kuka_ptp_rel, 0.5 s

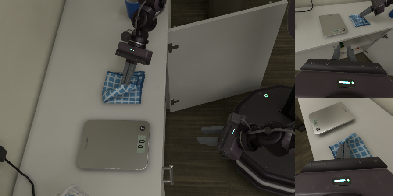R joints 62 91 -84 104 -19 3 -100, 553 -405 790, 72 28 -64, 37 -93 0, 2. L joints 82 40 -92 104 -29 -1 -99, 542 -60 857, 31 -76 -57, -93 -37 0, 21. Torso joints 585. Camera 898 213 1734, -31 -45 -84, -75 66 -8

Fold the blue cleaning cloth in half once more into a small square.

R: PTP_REL {A1 -0.01, A2 0.41, A3 0.28, A4 2.55, A5 0.10, A6 -4.60, A7 3.08}
R: GRIP(0.0)
